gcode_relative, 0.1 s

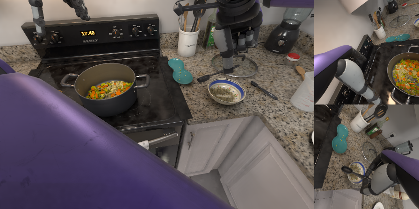R 684 118 203, -6 -34 -94, 96 23 -15, 0, tips 30 62 196, 31 99 198, 11 79 109, -17 75 98, -39 73 89. L 461 750 313, 0 0 -100, -100 0 0, 168, tips 26 19 216, 37 -182 218, 7 -183 219, -22 -184 213, -49 -181 180. Camera 119 46 548, 56 40 -73, 58 -82 -1

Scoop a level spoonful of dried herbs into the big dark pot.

T1 G91 G1 X11.0 Y-11.7 Z-1.4 A-2.3 B-2.6 C2.6 S0.0
